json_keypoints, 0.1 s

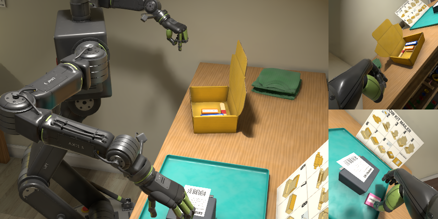R 202 -649 963, 0 0 -100, 93 -35 0, 66, tips 15 6 124, 21 87 126, 4 88 125, -12 88 122, -28 90 109. L 424 295 1023, 19 -18 -97, -70 67 -26, 0, tips 21 -44 81, 18 -48 125, 6 -43 74, -10 -40 67, -22 -38 60. Base. Camera 67 -1422 1732, 14 85 -50, 98 -17 -2
{"right": {"points": [201.4, -648.9, 1082.8, 161.3, -633.5, 962.7, 242.0, -664.2, 962.8], "thumb": [15.0, 6.1, 124.4], "index": [20.9, 87.1, 125.7], "middle": [4.0, 87.8, 125.3], "ring": [-12.4, 88.1, 121.5], "little": [-27.6, 90.1, 108.7]}, "left": {"points": [401.4, 317.0, 1138.4, 417.2, 302.0, 1019.9, 431.2, 288.6, 1025.2], "thumb": [21.5, -44.2, 80.6], "index": [17.6, -47.9, 124.6], "middle": [6.4, -43.4, 74.3], "ring": [-9.8, -39.9, 66.6], "little": [-22.0, -38.3, 59.8]}, "base": [0.0, 0.0, 0.000]}

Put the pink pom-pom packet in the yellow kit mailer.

{"right": {"points": [188.4, -661.3, 1068.0, 148.1, -646.1, 947.9, 228.9, -676.8, 948.1], "thumb": [15.1, 5.8, 124.4], "index": [20.9, 86.3, 125.8], "middle": [4.0, 88.4, 125.3], "ring": [-12.4, 87.9, 121.5], "little": [-27.6, 90.3, 109.5]}, "left": {"points": [401.6, 317.2, 1138.3, 417.2, 302.2, 1019.9, 431.2, 288.8, 1025.1], "thumb": [21.5, -44.3, 80.7], "index": [17.2, -47.8, 124.8], "middle": [6.4, -43.4, 74.2], "ring": [-9.8, -39.9, 66.5], "little": [-22.0, -38.3, 59.7]}}
